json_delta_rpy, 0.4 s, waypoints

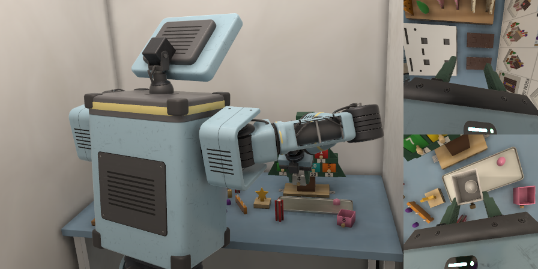R 447 -231 137, 43 7 -90, 16 -99 0, 49. L 346 234 192, -5 31 -95, 99 14 -1, 62. Base. Camera -931 -794 765, 78 55 -28, 56 -83 -8

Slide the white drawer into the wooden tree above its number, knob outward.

{"right": {"position": {"x": 59.1, "y": 64.5, "z": 46.4}, "rotation": {"roll": 0.4, "pitch": -0.5, "yaw": 8.2}, "grip": 0.40}, "left": {"position": {"x": -0.2, "y": -0.1, "z": 0.1}}, "base": {"forward": -0.1, "left": 0.0, "turn_left": 0.0}}
